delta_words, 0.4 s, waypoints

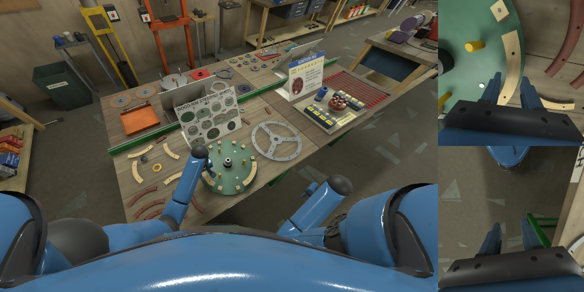R 437 746 177, 1 100 1, -65 0 76, 40. L -84 783 335, 1 100 0, -86 0 -51, 40. Base. Camera 848, 0 83 55, 100 0 0

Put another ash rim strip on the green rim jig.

R right 0 L left 61 up 36 away 7 tipaway 0 B500500500
